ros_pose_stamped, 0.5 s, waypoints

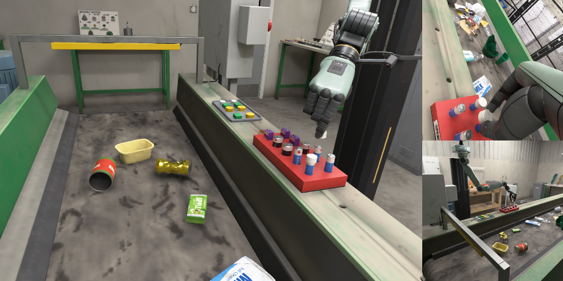R 536 495 328, 12 -9 -99, 75 66 4, 9, tips 19 35 149, 22 71 151, 8 54 76, -13 52 67. Base. Camera 997 1055 590, -29 -86 -41, -95 30 5
pose: {position: {x: 0.5364, y: 0.4950, z: 0.3275}, orientation: {x: 0.412, y: 0.908, z: -0.013, w: 0.075}}
gripper: {position: 0.0086}
thumb: {thumb_x: 0.0193, thumb_y: 0.0347, thumb_z: 0.1489}
index: {index_x: 0.0217, index_y: 0.0712, index_z: 0.1505}
middle: {middle_x: 0.0083, middle_y: 0.0537, middle_z: 0.0758}
ring: {ring_x: -0.0134, ring_y: 0.0520, ring_z: 0.0673}
base: {forward: 0.0000, left: 0.0000, turn_left: 0.000}

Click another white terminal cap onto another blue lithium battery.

pose: {position: {x: 0.5239, y: 0.5262, z: 0.3002}, orientation: {x: 0.412, y: 0.908, z: -0.010, w: 0.072}}
gripper: {position: 0.0000}
thumb: {thumb_x: 0.0210, thumb_y: 0.0519, thumb_z: 0.1438}
index: {index_x: 0.0236, index_y: 0.0550, index_z: 0.1444}
middle: {middle_x: 0.0082, middle_y: 0.0537, middle_z: 0.0762}
ring: {ring_x: -0.0134, ring_y: 0.0521, ring_z: 0.0673}
base: {forward: -0.0002, left: 0.0000, turn_left: 0.000}
